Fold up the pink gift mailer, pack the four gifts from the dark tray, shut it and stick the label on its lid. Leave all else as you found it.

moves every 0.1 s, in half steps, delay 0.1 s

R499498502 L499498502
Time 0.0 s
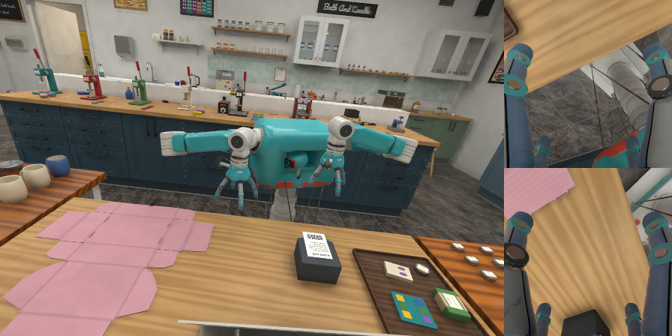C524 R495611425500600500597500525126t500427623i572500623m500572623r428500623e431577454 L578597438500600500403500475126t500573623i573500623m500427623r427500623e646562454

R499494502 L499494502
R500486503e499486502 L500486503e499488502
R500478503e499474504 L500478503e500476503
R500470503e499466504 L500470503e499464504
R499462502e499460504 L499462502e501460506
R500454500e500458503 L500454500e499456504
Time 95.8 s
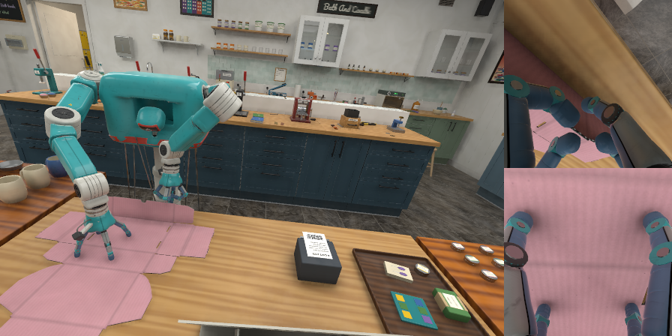C524 R390646393500600500431500572126t500427623i573500623m500573623r426500622e344563439 L430634439500598479502521598006t500500623i519500591m500481591r481500591e478531431

Rr499500500
Rm500499500
Rr500500501
hold
Rr501500501
Ri499500501
hold
Rr501500501
Rr502500501
Rm500499501
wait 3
Rr502500501
hold
Rt500500501r503500501
hold
hold
Ri498500500m500498500
hold
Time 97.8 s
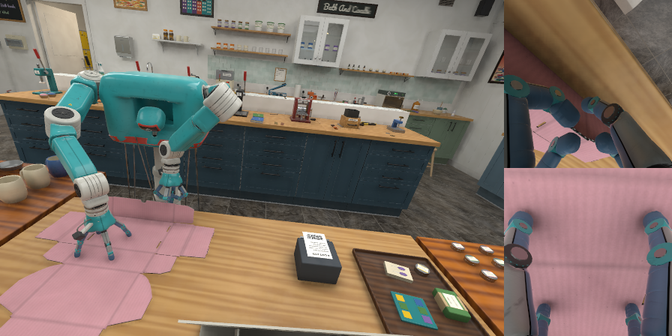C524 R390646393500600500431500572126t500427624i573500623m500573623r427500623e343563439 L430634439500598479502521598006t500500623i519500591m500481591r481500591e478531431

hold
Rt500501500
Rt500501499r503500501
Rm500498501
Ri498500501
Rm500498502r504500501
hold
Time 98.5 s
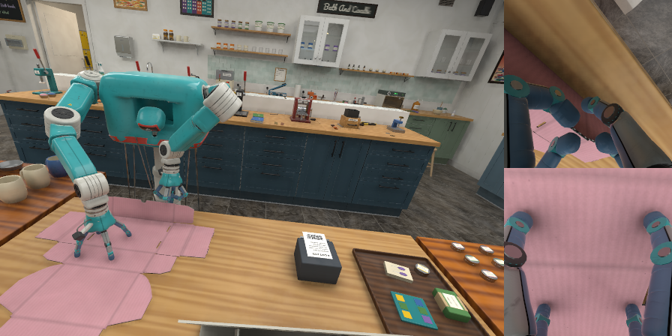C524 R390646393500600500431500572126t500427622i573500623m500573623r427500623e343563439 L430634439500598479502521598006t500500623i519500591m500481591r481500591e478531431

hold
Ri498500502
hold
Rt500501501
hold
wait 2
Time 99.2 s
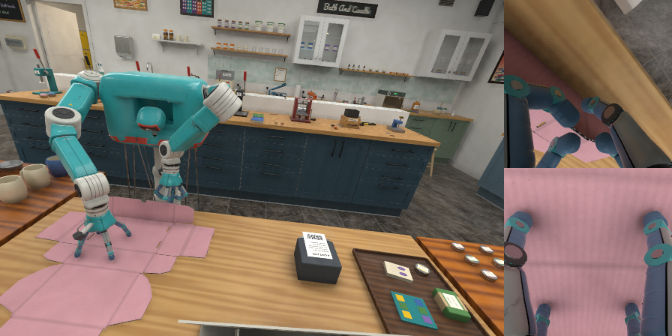C524 R390646393500600500431500572126t500427623i573500624m500573624r427500623e344563439 L430634439500598479502521598006t500500623i519500591m500481591r481500591e478531431

Ri497500500m500498500
Rr503500502
hold
Rr504500502
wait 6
Rm500497501
hold
Rt500501501i498500502
hold
Ri497500502
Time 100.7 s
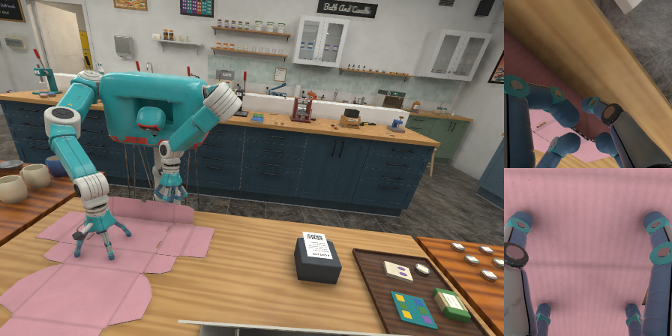C524 R390646393500600500431500572126t500427623i573500623m500573623r427500623e343563439 L430634439500598479502521598006t500500623i519500591m500481591r481500591e478531431

hold
Ri497500501
Rt500501500m500498502
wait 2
Rm500497501
Ri497500500
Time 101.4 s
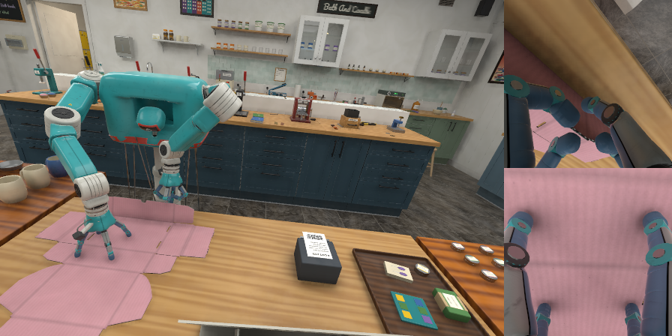C524 R390646393500600500431500572126t500427623i573500624m500573624r427500623e344563439 L430634439500598479502521598006t500500623i519500591m500481591r481500591e478531431

Rt500501500
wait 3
Ri498500501
L496496494
L487492478502502500500e488482498
L483488468504506500500
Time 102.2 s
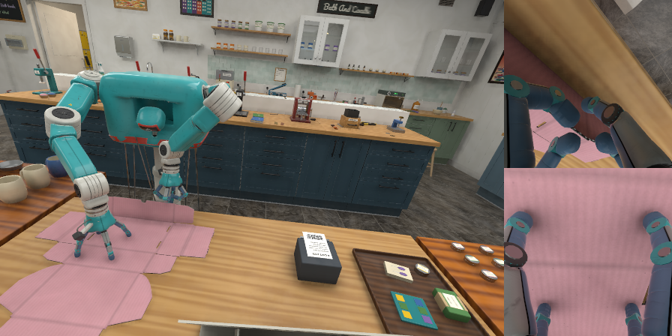C524 R390646393500600500431500572126t500427623i573500623m500573623r427500623e344562440 L429634438500598480502520598006t500500623i519500591m500481591r481500591e477529431

L483486464506506500500
Rm500497500 L487490466504504500500
L489494466
Ri498500502 L493498466
Rt500501501 L497498466t500498499
